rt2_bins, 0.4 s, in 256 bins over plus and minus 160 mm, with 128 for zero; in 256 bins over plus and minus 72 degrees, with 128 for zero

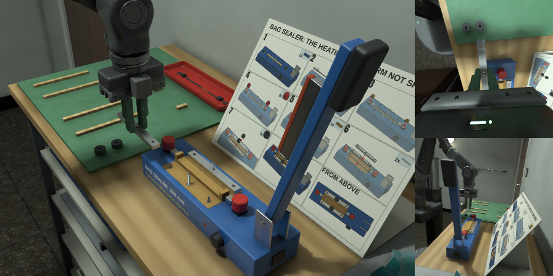R 133 471 123, -1 0 -100, -6 100 0, 15. Base. Camera 816 198 571, -70 45 -55, 53 85 1

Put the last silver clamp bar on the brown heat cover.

0 200 146 127 127 128 129 254 128 128 128
